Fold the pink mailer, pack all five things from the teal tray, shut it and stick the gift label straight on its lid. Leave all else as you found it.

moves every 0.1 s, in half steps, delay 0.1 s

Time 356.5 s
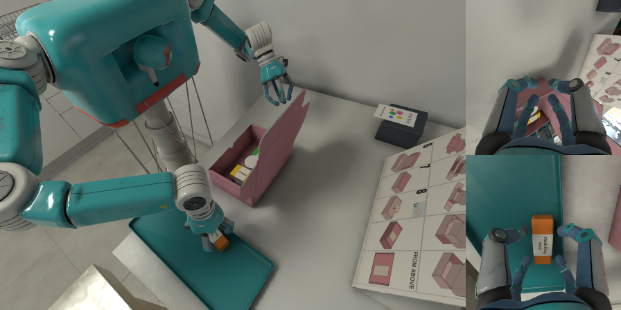C550 R472641305500600499600500496061t500463623i537500623m500537623r464500623e403569294 L531617408533581451594474520026t500520623i520500623m500480623r480500623e504610496

Rt500499500i501500500
hold
R500498500
hold
Rt500503500i497500500m500496499r503500500
Rt500505500i495500500m500494499r505500500
hold
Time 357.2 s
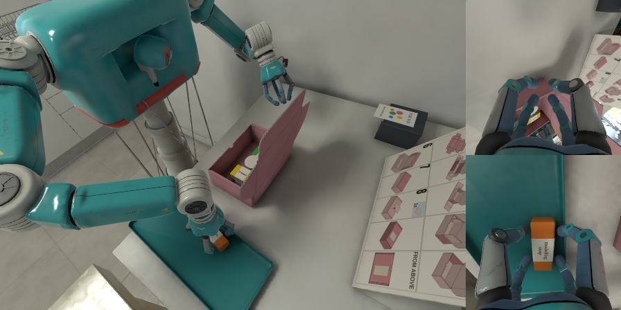C550 R472643305500600499600500496061t500463623i536500623m500537623r463500623e403570295 L531617408533581451594474520026t500520623i520500623m500480623r480500623e504610496

R499496501t500505500i495500500m500495500r505500500
Rt500505500i495500500m500496500r505500500
Ri495500500m500496500r505500500
Rt500505500i495500500m500496500r505500500
Rt500499500i501500500m500499500r499500500
Rt500503499i494500499m500495499r505500499
Ri494500498r505500498
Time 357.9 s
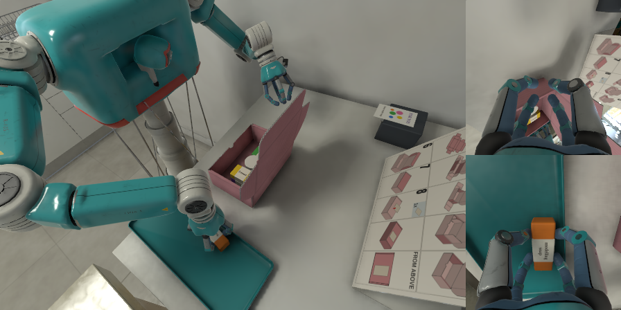C550 R472643305500600499600500496047t500470623i529500623m500530623r470500623e403570295 L531617408533581451594474520026t500520623i520500623m500480623r480500623e504610496

Rt500504499
R499494501m500496499
R499478501
R500458500
R500442500r504500499
R499434501
R497430506
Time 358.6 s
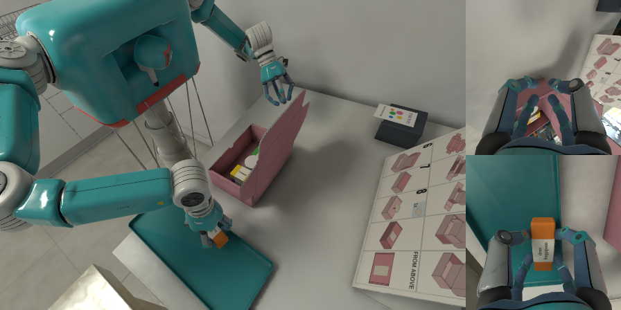C550 R472634305500600499600500496047t500470623i529500623m500530623r470500623e402567294 L531617408533581451594474520026t500520623i520500623m500480623r480500623e504610496

R499432511
R503442527500496500500
R506458548500494500500
R509476563500492500500
R511490568500490500500e531496513
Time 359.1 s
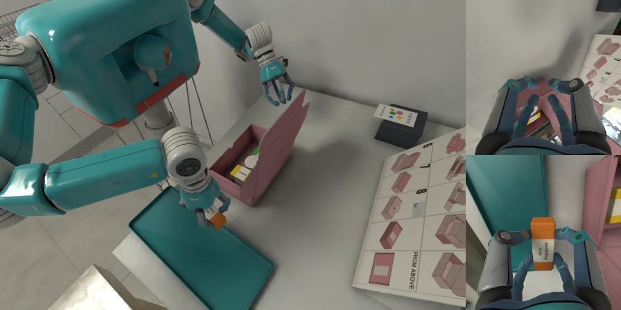C550 R473620313500600499600500499047t500470623i529500623m500530623r470500623e403560292 L531617408533581451594474520026t500520623i520500623m500480623r480500623e504610496

R511496568500490500500
R513496567500492500500
R520498566500494500500
R531496561501496499500
R540496558501496499500
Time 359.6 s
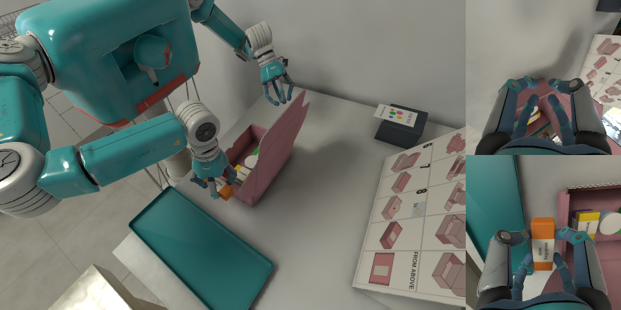C550 R479620333500600499600500507047t500470623i529500623m500530623r470500623e415561299 L531617408533581451594474520026t500520623i520500623m500480623r480500623e504610496

R543496556
R544494554501498499500
R543494553501498499500
R544496554501496499500
R544496554
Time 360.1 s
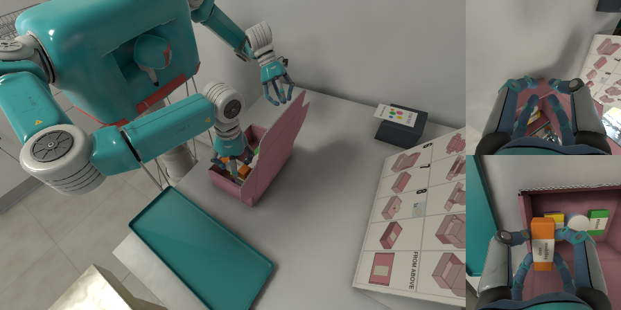C550 R490620346501600501600499509047t500470623i529500623m500530623r470500623e426562307 L531617408533581451594474520026t500520623i520500623m500480623r480500623e504610496

R543494556
R541494554501498499500
R540494553500496497500
R540496553500496497500e539492554
R540498556e537492558
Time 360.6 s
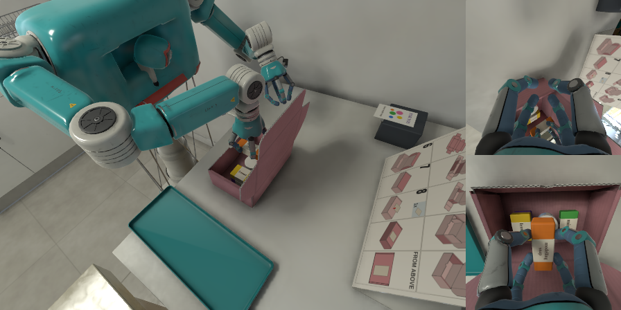C550 R502620360502600501599498512047t500470623i529500623m500530623r470500623e438563321 L531617408533581451594474520026t500520623i520500623m500480623r480500623e504610496

R540500556501498499500e534496561 L499498501
R532520547
R524540532501498499500
R512556519
R504558507
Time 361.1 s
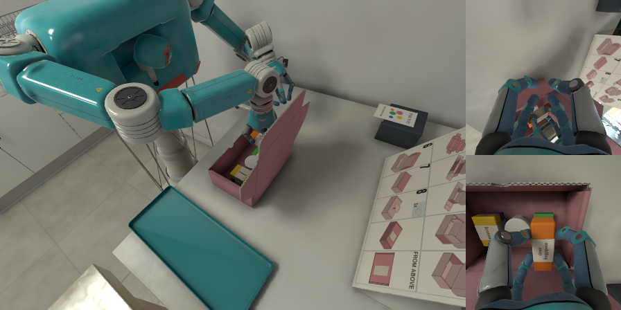C550 R511629372502600502599498514047t500470623i529500623m500530623r470500623e446566338 L531617408533581451594474520026t500520623i520500623m500480623r480500623e503609496

R499546501499500499500
R497530500
R497512500
R499500501
hold
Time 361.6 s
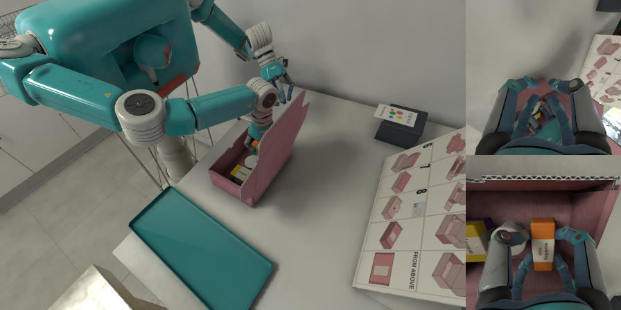C550 R511637372502600502599497514047t500470623i529500623m500530623r470500623e446570340 L531617408533581451594474520026t500520623i520500623m500480623r480500623e503609496

hold
R499496501
R500500500
R500502500
R497502500
R497502500
R500502500
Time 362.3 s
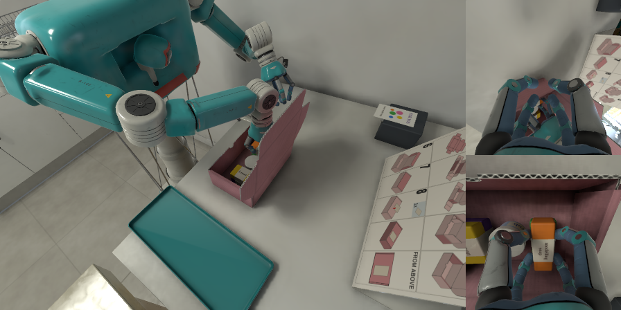C550 R511638372503600502599497514047t500470623i529500623m500530623r470500623e445571340 L531617408533581451594474520026t500520623i520500623m500480623r480500623e503609496

R499496501
hold
R500496500
hold
hold
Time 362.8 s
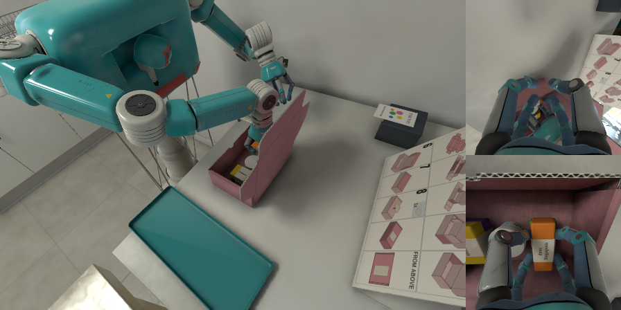C550 R511638372502600502599497514046t500470623i529500623m500530623r470500623e446571341 L531617408533581451594474520026t500520623i520500623m500480623r480500623e503609496

hold
Ri496499499r503499500
Rt500501500i498500500m500498500r502500500
Rt500499500i501500500m500501500r500500499
Rt500498500i502500500m500502500r498500500
Rt500497500i503500500m500503500r497500500
Rt500496500i504500500m500504500r496500500
Rt500494500i506500500m500506500r494500500
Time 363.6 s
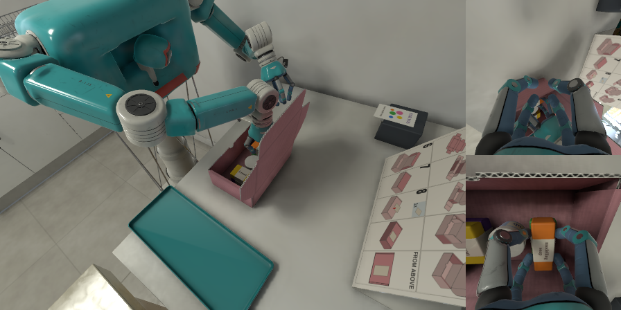C550 R511638372503600502599497514053t500467623i532500623m500533623r467500623e446571341 L531617408533581451594474520026t500520623i520500623m500480623r480500623e503609496

hold
hold
hold
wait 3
R497482500
R497460500i501500500m500501500r499500501
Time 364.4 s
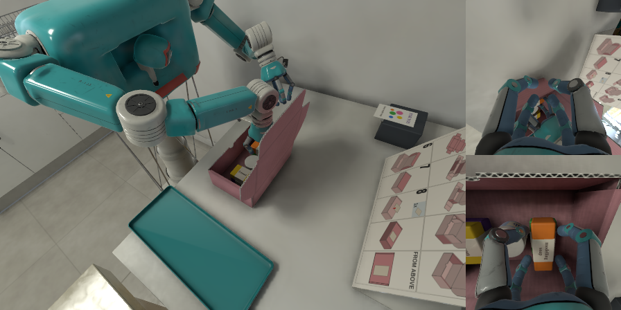C550 R511638372503600502599497514062t500462623i537500623m500538623r463500623e446571341 L531617408533581451594474520026t500520623i520500623m500480623r480500623e503609496

R492440497
R482430489t500499500r499500500
R464446476t500498500i502500500m500502500r498500500
R449472462t500499500i501500500m500501500r499500500
R437490455499500501500t500497500i503500500m500503500r497500500
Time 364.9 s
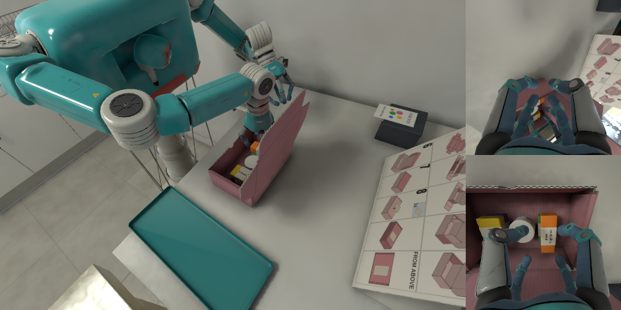C550 R505625368503600502599497514064t500461623i538500623m500539623r461500623e441565327 L531617408533581451594474520026t500520623i520500623m500480623r480500623e503609496

R434496455t500499500i501500500m500501500r499500500e455498430
R434498455499498501500t500496500i504500500m500504500r496500500
R434498455t500499500i501500500m500501500r499500500
R434498455497500500500t500496500i505500500m500504500r496500500
R434498455t500499500i501500500m500501500r499500500
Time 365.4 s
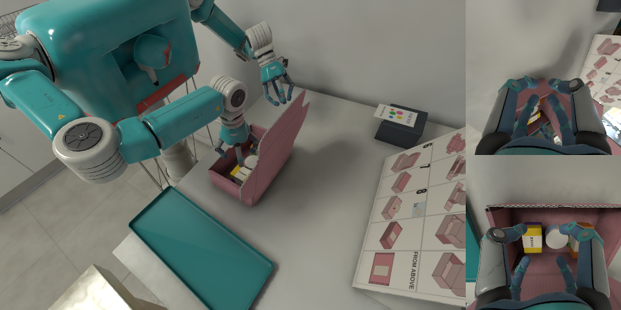C550 R490624357503600501599497515070t500458623i541500623m500541623r458500623e431565313 L531617408533581451594474520026t500520623i520500623m500480623r480500623e503610496

R430500453t500496500i505500500m500505500r495500500
R429500451t500499500i501500500m500501500r499500500
R430500450499498501500t500495500i505500500m500505500r495500500
R431498452t500499500i501500500m500501500r499500500
R433498456499500501500t500496500i505500500m500505500r495500500
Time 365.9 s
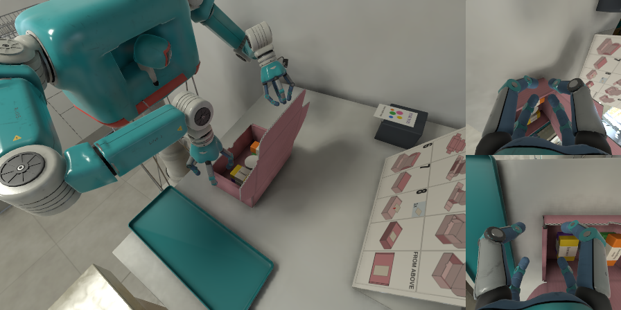C550 R469625342503600499599497516078t500454623i545500623m500545623r454500623e409565296 L531617408533581451594474520026t500520623i520500623m500480623r480500623e504609496

R430500459497500500500t500497500
R426506467
R425512477e430490477
R426518481499500499500e431492481
R427520483 L499498501
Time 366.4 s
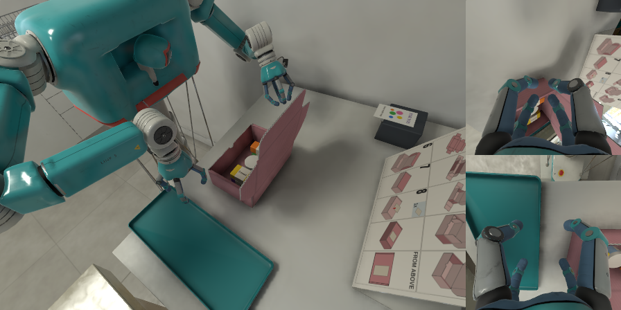C550 R451627333503600498599497516085t500451623i549500623m500549623r451500623e394563290 L531617408533581451594474520026t500520623i520500623m500480623r480500623e503609496

R423524484499498499500
R421524485
R423526489499500499500
R424530491499500499500
R442530493
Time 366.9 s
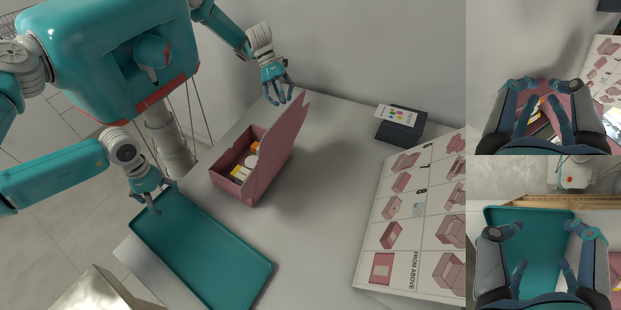C550 R431634329505600497599496517085t500451623i549500623m500549623r451500623e373562288 L531617408533581451594474520026t500520623i520500623m500480623r480500623e503609496

R469526499
R489518502
hold
hold
hold
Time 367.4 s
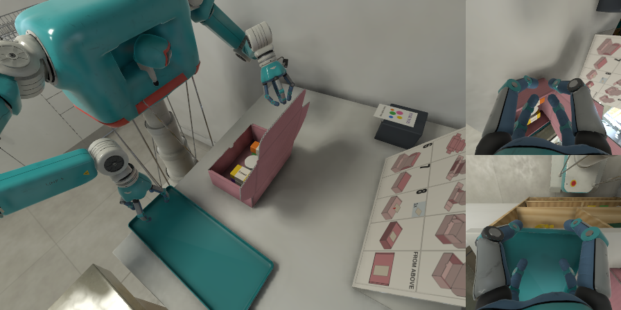C550 R423641329505600496598495517085t500451623i549500623m500549623r451500623e366564288 L531617408533581451594474520026t500520623i520500623m500480623r480500623e503609496

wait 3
R500496500
hold
hold
R500498500
R499508501
R497520503
R497522500
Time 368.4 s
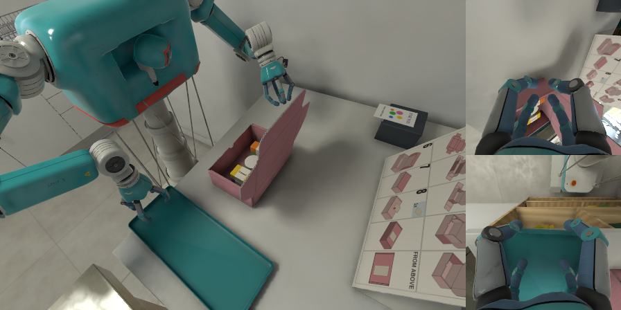C550 R423643329505600496598495517085t500451623i549500623m500549623r451500623e366565288 L531617408533581451594474520026t500520623i520500623m500480623r480500623e503609496

R499520501
R503510500
R507502496
R512496492499500499500
R515494489
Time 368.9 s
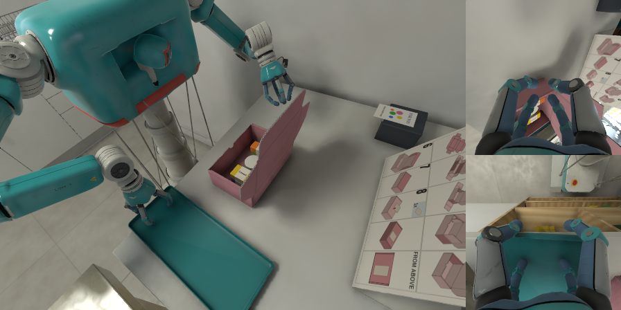C550 R424646328505600496598495517085t500451623i549500623m500549623r451500623e367567289 L531617408533581451594474520026t500520623i520500623m500480623r480500623e503609496

R519494485
R523496484499500499500
R525496483
R526496481499500499500
R528496480t500501500
